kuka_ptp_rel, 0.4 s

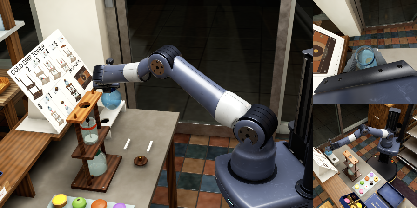R joints 50 70 37 -50 52 78, 428 -668 169, -18 -72 -67, -97 25 0, 50. Torso joints 499. Base. Camera 583 888 1031, -19 -82 -53, -96 27 -7

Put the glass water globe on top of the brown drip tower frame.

PTP_REL {A1 0.00, A2 -3.05, A3 -1.33, A4 2.40, A5 2.90, A6 -4.06}
GRIP(40.1)
